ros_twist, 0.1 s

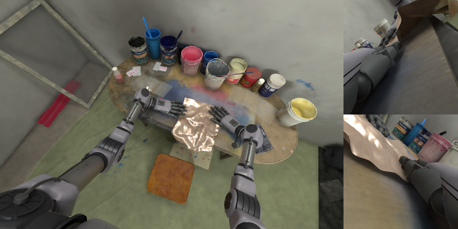R 613 -103 455, 19 33 -92, 46 80 38, 31, tips 56 104 75, 30 144 96, 5 156 99, -20 146 96, -45 124 84. L 549 184 455, 13 -38 -91, -29 87 -41, 29, tips 55 -104 75, 30 -143 97, 5 -153 102, -20 -144 98, -44 -122 85. Base. Camera 216 25 1247, 39 18 -91, 42 -91 0

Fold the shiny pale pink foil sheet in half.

right_twist: {linear: {x: 0.000, y: 0.000, z: 0.000}, angular: {x: 0.00, y: 0.00, z: 0.00}}
right_gripper: {position: 0.027}
right_thumb: {thumb_x: 0.000, thumb_y: 0.000, thumb_z: 0.000}
right_index: {index_x: 0.000, index_y: 0.000, index_z: 0.000}
right_middle: {middle_x: 0.000, middle_y: 0.000, middle_z: 0.000}
right_ring: {ring_x: 0.000, ring_y: 0.000, ring_z: 0.000}
right_little: {little_x: 0.000, little_y: 0.000, little_z: 0.000}
left_twist: {linear: {x: 0.000, y: 0.000, z: 0.000}, angular: {x: 0.00, y: 0.00, z: 0.00}}
left_gripper: {position: 0.027}
left_thumb: {thumb_x: 0.000, thumb_y: 0.000, thumb_z: 0.000}
left_index: {index_x: 0.000, index_y: 0.000, index_z: 0.000}
left_middle: {middle_x: 0.000, middle_y: 0.000, middle_z: 0.000}
left_ring: {ring_x: 0.000, ring_y: 0.000, ring_z: 0.000}
left_little: {little_x: 0.000, little_y: 0.000, little_z: 0.000}
cmd_vel: {linear: {x: 0.000, y: 0.000}, angular: {z: 0.00}}
